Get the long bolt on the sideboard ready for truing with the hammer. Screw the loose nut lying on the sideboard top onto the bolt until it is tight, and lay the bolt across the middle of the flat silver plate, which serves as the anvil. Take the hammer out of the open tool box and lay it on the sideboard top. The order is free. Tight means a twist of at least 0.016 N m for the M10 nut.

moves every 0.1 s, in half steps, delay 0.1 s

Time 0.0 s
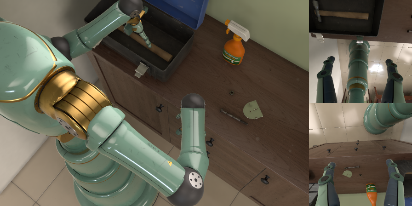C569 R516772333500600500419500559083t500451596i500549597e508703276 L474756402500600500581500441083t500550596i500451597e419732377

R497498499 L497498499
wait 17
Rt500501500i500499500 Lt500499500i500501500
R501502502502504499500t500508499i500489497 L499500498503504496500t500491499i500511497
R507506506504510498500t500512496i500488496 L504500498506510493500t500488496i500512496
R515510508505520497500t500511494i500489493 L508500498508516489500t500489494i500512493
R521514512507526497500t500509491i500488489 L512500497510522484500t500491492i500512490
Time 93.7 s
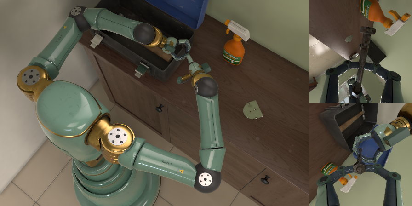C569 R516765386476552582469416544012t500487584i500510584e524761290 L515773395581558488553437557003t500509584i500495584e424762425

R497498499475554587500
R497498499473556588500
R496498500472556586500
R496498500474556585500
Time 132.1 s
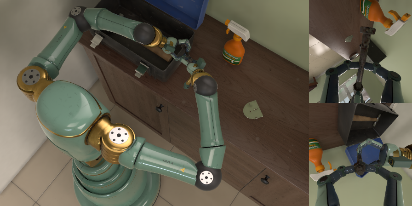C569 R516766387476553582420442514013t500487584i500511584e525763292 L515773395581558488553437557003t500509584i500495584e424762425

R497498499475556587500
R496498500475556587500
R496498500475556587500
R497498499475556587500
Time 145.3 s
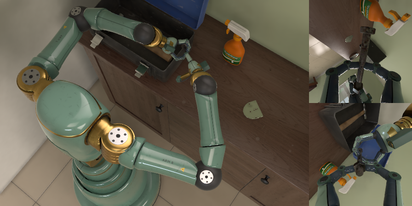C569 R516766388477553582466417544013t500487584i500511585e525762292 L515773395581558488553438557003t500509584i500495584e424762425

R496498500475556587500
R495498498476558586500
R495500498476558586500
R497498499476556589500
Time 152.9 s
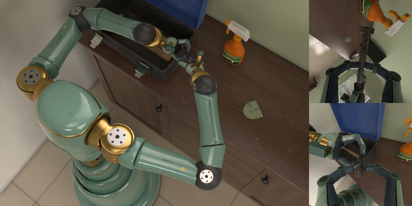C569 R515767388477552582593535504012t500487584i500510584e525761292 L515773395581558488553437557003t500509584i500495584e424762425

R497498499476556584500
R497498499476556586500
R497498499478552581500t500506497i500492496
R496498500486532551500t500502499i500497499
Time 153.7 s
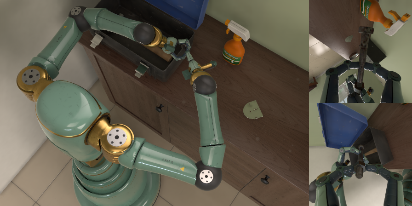C569 R515767388477552582530584455017t500485585i500513585e524761292 L515773395581558488553438557003t500509584i500495584e424762425

Rt500497500
hold
Ri500501500
R497498499501496493500
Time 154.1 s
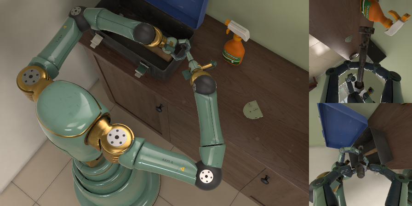C569 R515767388477552582530584455027t500481584i500518584e524761292 L515773395581558488553438557003t500509584i500495584e424762425

R497498499509476463500
R497498499519454432500
R497498499524446416500
R496498500525444413500
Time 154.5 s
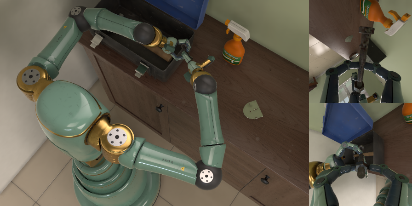C569 R515767388477553582566570473026t500481584i500518584e525761292 L515773395581558488553438557003t500509584i500495584e424762425

R495498498524442411500
R497498499524442411500
R497498499525444413500
R497498499525444413500e502496504
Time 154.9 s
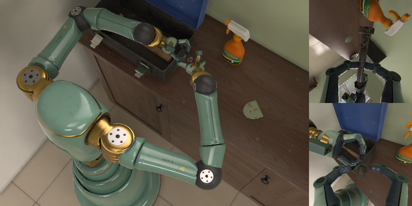C569 R515767388477553581597514519026t500481584i500518584e525762293 L515773395581558488553438557003t500509584i500495584e424762425

R497500499525442413500
R497498499527442412500
R496498500524444411500
R496498500524444411500
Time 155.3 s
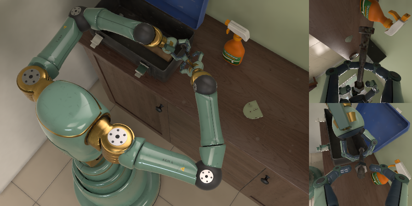C569 R515767388476553582568449553026t500481584i500518584e525761292 L515773395581558488553438557003t500509584i500495584e424762425

R497498499525442413500
R497498499525442413500
R497498499524444411500
R496498500526444410500
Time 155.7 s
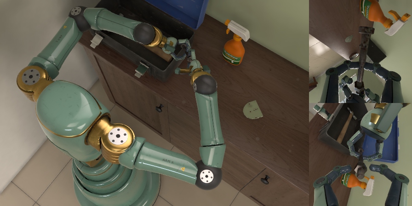C569 R515767388476553581496416554026t500481584i500518584e525762293 L515773395581558488553438557003t500509584i500495584e424762425

R496500500525442413500
R497498499525442413500
R497498499525444413500
R496498500524444411500e502498504
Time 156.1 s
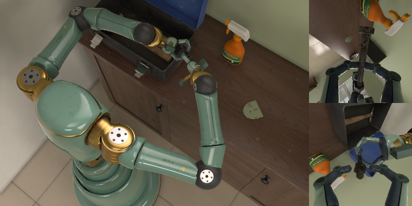C569 R515767388476553582427435521026t500481584i500518584e525763293 L515773395581558488553438557003t500509584i500495584e424762425

R496498500524442411500
R497498499527442412500
R497498499527444412500
R497498499524444411500
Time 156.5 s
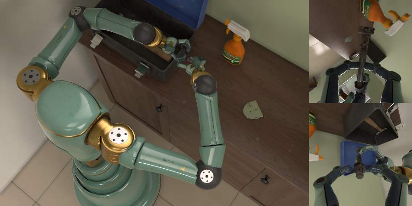C569 R515767388476552582403495475026t500481584i500518584e525763293 L515773395581558488553438557003t500509584i500495584e424762425

R496498500524444411500
R496498500523446418500t500505500i500495500
R497498499516466448500
R497498499i500495500
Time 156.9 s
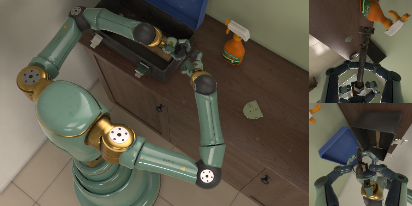C569 R515767388476553581435554446022t500483585i500516584e525764293 L515773395581558488553438557003t500509584i500495584e424762425

Rt500502500i500495500
R497498499498504505500t500502500i500495500
R497498499488524536500t500503500i500495500
R497498499480546569500t500500499i500498499
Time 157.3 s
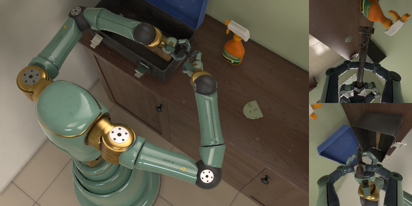C569 R515767388476553582433552447014t500486585i500512585e525764293 L515773395581558488553438557003t500509584i500495584e424762425

R496498500476554584500t500503497i500494496
R496500500475556587500t500505496i500490494
R497500499475558587500t500506496i500491494
R497498499475558587500t500507497i500490495e501492502
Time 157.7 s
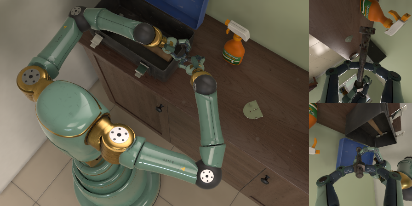C569 R515767388476553582403491478013t500486584i500510584e525764293 L515773395581558488553438557003t500509584i500495584e424762425

R497498499476556589500
R497498499476556589500
R497500499473556588500i500489494
R496498500475556587500
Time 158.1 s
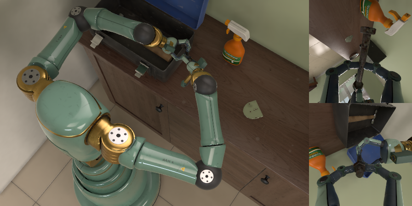C569 R515767388476553582430432523013t500487584i500511584e525763293 L515773395581558488553437557003t500509584i500495584e424762425

R496498500475558587500
R497498499475558587500
R497498499475556587500
R495500498475556587500
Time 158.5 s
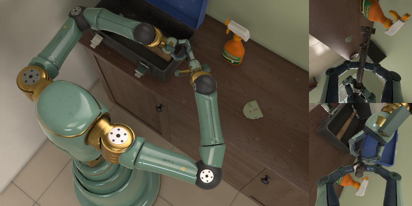C569 R515767389477553582501416554013t500487584i500511584e525762293 L515773395581558488553437557003t500509584i500495584e424762425

R495500498473556588500
R497498499473556588500
R497498499475558587500
R496498500475558587500
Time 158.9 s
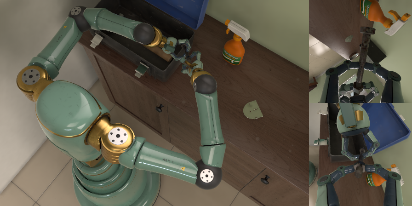C569 R515767388476553581571452552012t500487584i500510584e525762293 L515773395581558488553437557003t500509584i500495584e424762425

R496498500475556587500
R497498499475556587500e502490499
R497498499475558587500
R497496499475558587500
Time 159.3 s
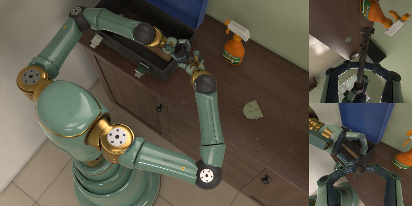C569 R515767389476553581597518517012t500487585i500510584e525761293 L515773395581558488553437557003t500509584i500495584e424762425

R497498499476556589500
R496498500476558589500
R497498499475558587500
R497498499476552580500t500505497i500492497
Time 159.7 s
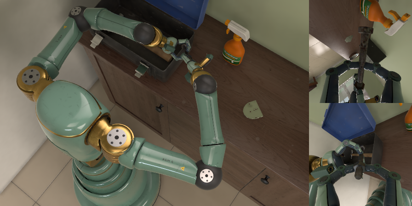C569 R515767389476553582562573471012t500487584i500510584e525761292 L515773395581558488553438557003t500509584i500495584e424762425

R497498499484532552500t500502499i500497499
Rt500499500i500501500
R496498500499502503500t500497500i500503500
Rt500495500i500504499
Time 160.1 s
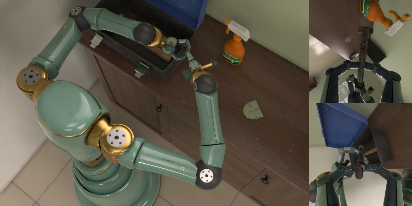C569 R515767389476553581530584455015t500486585i500511585e525760292 L515773395581558488553438557003t500509584i500495584e424762425

Rt500494500i500507500
Rt500497500
hold
hold
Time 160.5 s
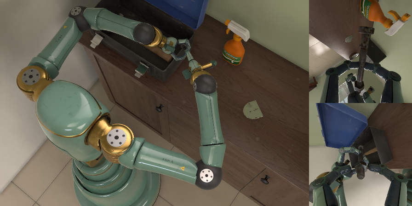C569 R515767389476553581530584454026t500480585i500518584e525760292 L515773395581558488553438557003t500509584i500495584e424762425

R497498499512478464500
R497498499521454426500
R496498497525444413500
R497498499525444413500
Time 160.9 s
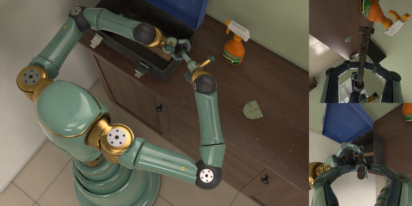C569 R515767389476553581566570473027t500481585i500519585e525761292 L515773395581558488553438557003t500509584i500495584e424762425

R496498500525444413500
R496498500525444413500
R497498499525444413500
R497500499525444413500
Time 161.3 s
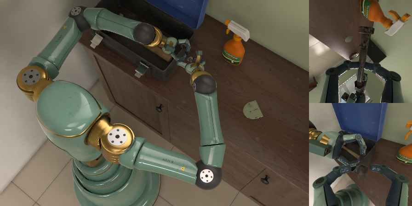C569 R515767389476553582597515518027t500481585i500519585e525761293 L515773395581558488553438557003t500509584i500495584e424762425

R497500499524444411500
R496498500524444411500
R496498500525442413500e502498504
R497498499525442413500
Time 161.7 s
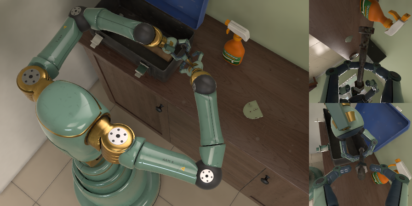C569 R515767389477553582569450552027t500481585i500519585e525762293 L515773395581558488553438557003t500509584i500495584e424762425

R497498499525444413500
R497498499525444413500
R497498499525444413500
R496498500525444413500
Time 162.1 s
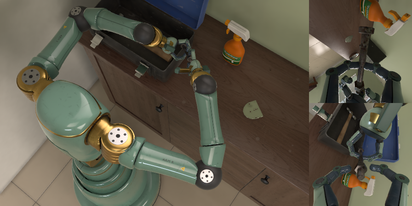C569 R515767388476553582498416554027t500481585i500519585e525762293 L515773395581558488553438557003t500509584i500495584e424762425

R496498500524444411500
R497498499524444411500
R497498499525444413500
R496498500525444413500
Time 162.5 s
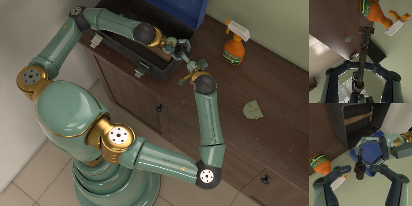C569 R515767388477553582429434523027t500481585i500519585e525763293 L515773395581558488553438557003t500509584i500495584e424762425

R496498500524444411500
R497498499524444411500e502498504
R497498499525444413500
R497498499525444413500
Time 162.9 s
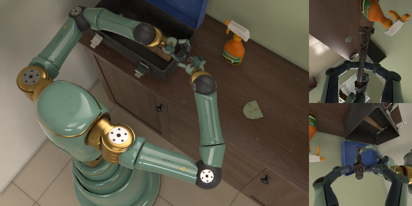C569 R515767389477553582403493477027t500481585i500519585e525763293 L515773395581558488553438557003t500509584i500495584e424762425

R496498500524444411500
R496498500523448416500t500507500i500495500
R497500499514466449500
R497498499505488482500i500495500
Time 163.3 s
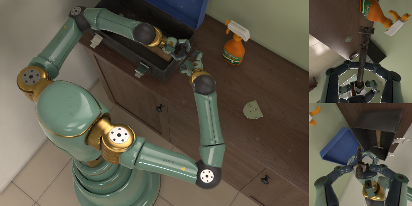C569 R515767389477553582432552448022t500484585i500517585e525764293 L515773395581558488553438557003t500509584i500495584e424762425

Ri500495500
R496498500499504507500t500496499i500495500
R497498499491524537500i500497500
R497498499480546569500t500501498i500497498
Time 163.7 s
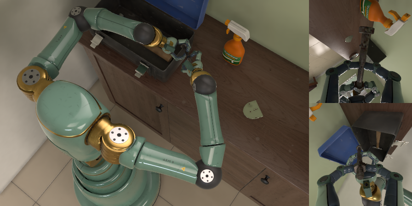C569 R515767389476552582430550448016t500485584i500512585e525764293 L515773395581558488553437557003t500509584i500495584e424762425

R497498499476554584500t500506498i500494496
R496498500476556586500t500508497i500491494
R497498499475556587500
R497498499475556587500t500507497i500489494
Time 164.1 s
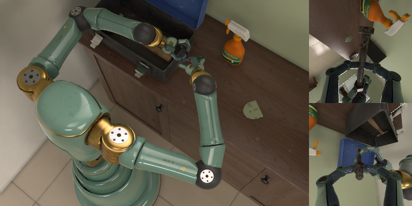C569 R515767389477552582403488480013t500486583i500511584e525764293 L515773395581558488553438557003t500509584i500495584e424762425

R497498499475556587500
R497498499475556587500e501492497
R497498499476556589500
R496498500476556589500
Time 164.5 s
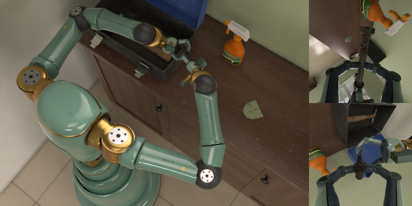C569 R515767389477553582432431525013t500487584i500511584e525763293 L515773395581558488553438557003t500509584i500495584e424762425

R496500500475556587500
R497500499475556587500
R496498497475556587500
R496498497475556587500
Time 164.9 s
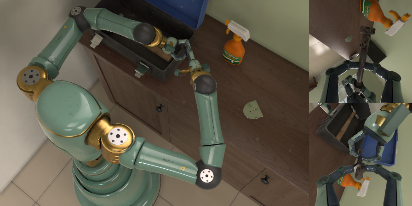C569 R515767389476552582504416555013t500487584i500511584e525762293 L515773395581558488553438557003t500509584i500495584e424762425

R496500500475556587500
R496500500475556587500
R496498500475556587500
R497498499475558587500t500508496i500489495
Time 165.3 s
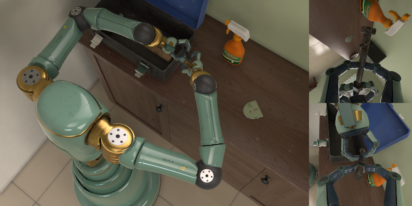C569 R515767389476553582573454551012t500487584i500510584e525762293 L515773395581558488553437557003t500509584i500495584e424762425

R497498499475558587500
R497498499475556587500
R496498500477556588500
R496498500477556588500
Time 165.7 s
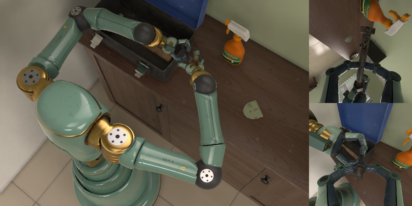C569 R515767389477553582597519515012t500487584i500510584e525762293 L515773395581558488553437557003t500509584i500495584e424762425

R496498497475556587500
R497498499475556587500
R496498500475556587500e503490501
R496498500477552582500t500505496i500492496
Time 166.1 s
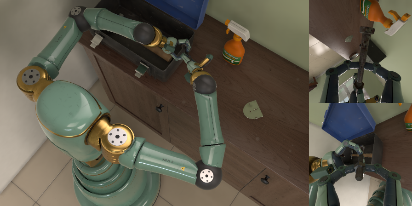C569 R515767389477552582561573471012t500487584i500510585e525762293 L515773395581558488553437557003t500509584i500495584e424762425

R497498499486534551500t500502499i500497499
R497498499495512518500t500499500i500501500
Rt500497500i500503500
R496498500500500500500t500495500i500505500
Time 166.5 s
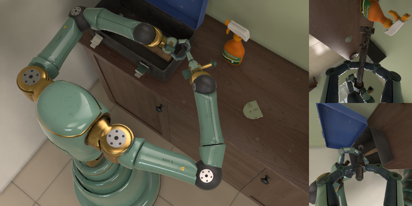C569 R515767389477552582529584454015t500486585i500512585e525760292 L515773395581558488553438557003t500509584i500495584e424762425

Rt500493501i500508500
Rt500497500i500506500
R497498499i500503500
hold
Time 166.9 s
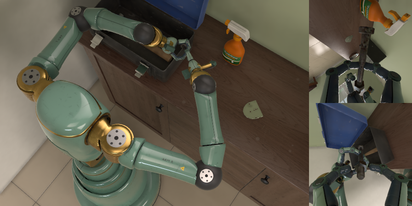C569 R515767389477552582529584454027t500480585i500519585e525760292 L515773395581558488553438557003t500509584i500495584e424762425

R497498499501496493500
R497498499511476462500
R496498500520454429500
R496498500524446416500
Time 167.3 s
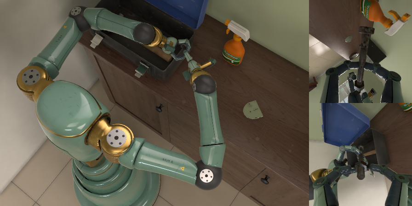C569 R515767389477552582550579464027t500481584i500519585e525760292 L515773395581558488553438557003t500509584i500495584e424762425

R497498499525444413500
R497498499526442410500
R497500499524442411500
R497498499524444411500
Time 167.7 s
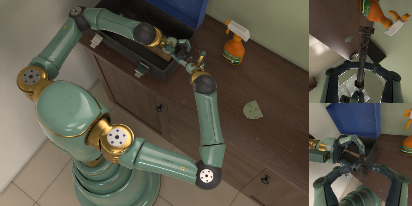C569 R515767389476552582595531507027t500481584i500519585e525761292 L515773395581558488553438557003t500509584i500495584e424762425

R497498499526444410500
R496498500526442410500
R496498500524442411500
R497498499524444411500
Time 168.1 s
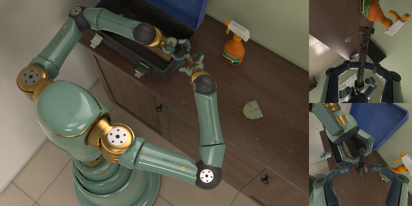C569 R515767389477552582580463547027t500481584i500519585e525762293 L515773395581558488553438557003t500509584i500495584e424762425

R497498499526444410500
R497498499526442410500
R496498500524442411500
R496498500524444411500e502498504
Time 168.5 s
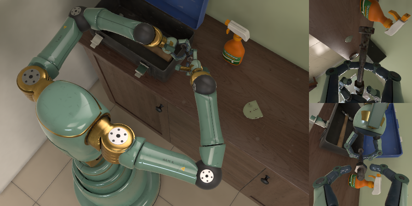C569 R515767389477552582515419556027t500481584i500519585e525763293 L515773395581558488553438557003t500509584i500495584e424762425

R496498500526444410500
R497498499526442410500
R497500499524442409500
R497498499524444409500
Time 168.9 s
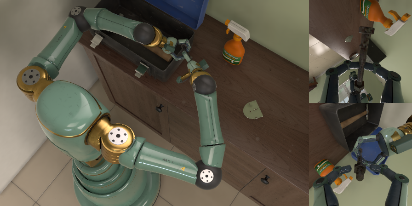C569 R515767389477552582440426530027t500481584i500519585e525763293 L515773395581558488553438557003t500509584i500495584e424762425

R496498500524444411500
R496498500524442411500
R497498499524442411500
R497498499526442410500
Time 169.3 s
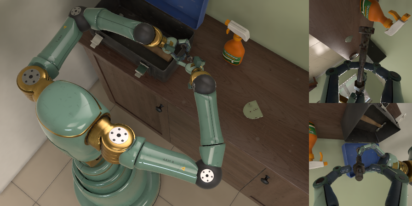C569 R515767389477553582403480485027t500481584i500519585e525763293 L515773395581558488553438557003t500509584i500495584e424762425

R497498499526442410500
R497498499524444411500
R497500499523448416500t500506500i500495500e501498502
R496498500516466448500
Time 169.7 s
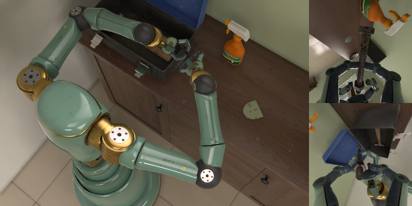C569 R515767389477553582427546449027t500481584i500519585e525764294 L515773395581558488553438557003t500509584i500495584e424762425

R496498500505488482500t500505500i500495500
R497498499i500495500
R497498499498504505500t500499500i500495500
R497498499491524537500t500496500i500495500
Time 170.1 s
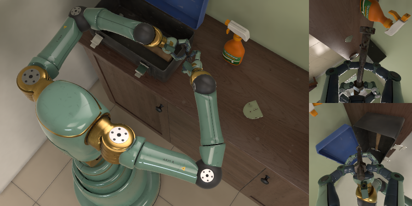C569 R515767389477553582440558445015t500487585i500513585e525764294 L515773395581558488553438557003t500509584i500495584e424762425

R496498500480546571500t500500499i500497498
R496498500476556584500t500504498i500494496
R497498499475556587500t500508496i500491494
R497498499476556589500
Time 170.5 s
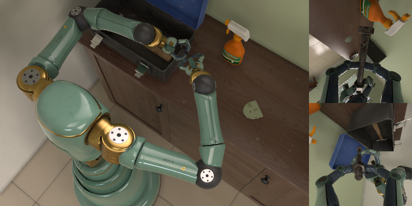C569 R515767389477553582406511467014t500485584i500510584e525764293 L515773395581558488553438557003t500509584i500495584e424762425

R497498499476558589500t500508496i500489494
R497498499475558587500t500507497
R497498499475556587500
R496498500476556589500
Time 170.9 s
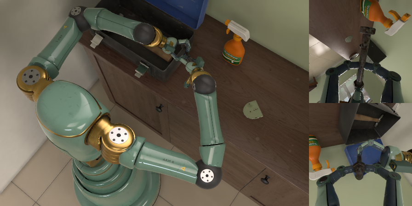C569 R515767389477553582416446511013t500487584i500510584e525763293 L515773395581558488553438557003t500509584i500495584e424762425

R496500500476556589500
R497500499476556589500
R497498499476558589500e501492502
R497498499473558588500
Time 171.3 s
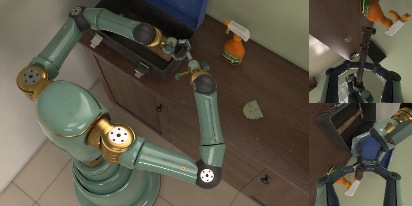C569 R515767389477552582479415548013t500487584i500510584e525763293 L515773395581558488553437557003t500509584i500495584e424762425

R495498498475556587500
R495500498476556589500
R497500499476558589500
R497498499476558589500
